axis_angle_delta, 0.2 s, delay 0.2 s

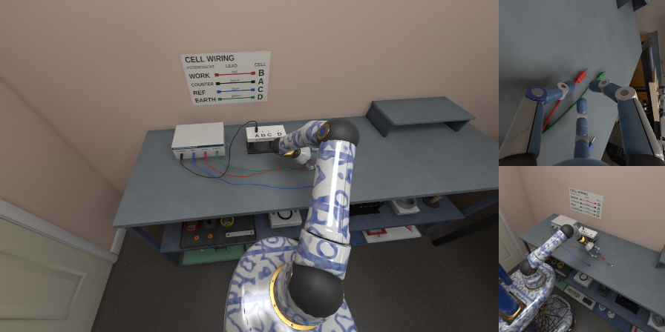R 590 -247 44, 13 -81 -57, -80 -43 43, 26, tips 0 -21 147, 18 11 147, -19 11 147. Base. Camera 16 143 728, 64 -7 -77, -11 -99 0

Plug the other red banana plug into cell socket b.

position: 0.7 -3.8 -1.7; rotation: -0.04 0.03 -1.00 0.8; gripper: 2.6; index: 0.0 0.0 0.0; middle: 0.0 0.0 0.0
base: 0.0 0.0 0.0
